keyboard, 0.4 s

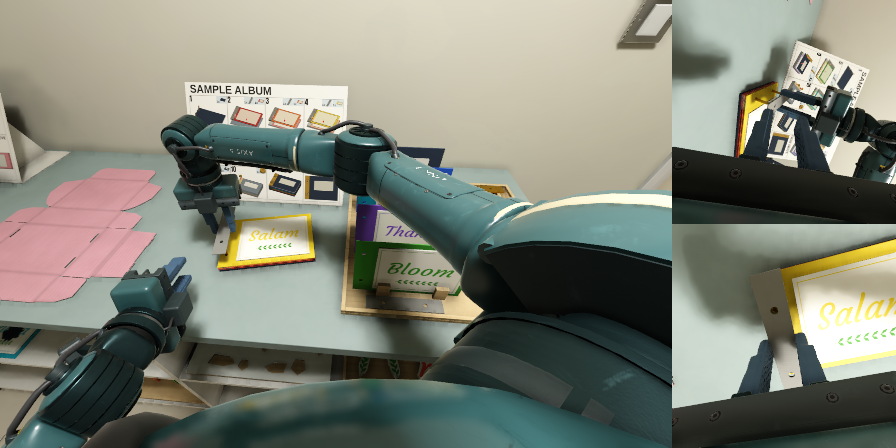R -249 421 428, 0 100 0, 99 0 13, 27. L -263 376 272, -12 34 93, -4 -94 34, 26. Base. Head -36 44. Camera 486, 0 70 72, 100 0 0

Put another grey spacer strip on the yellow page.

R> a1 f3 s2 x10
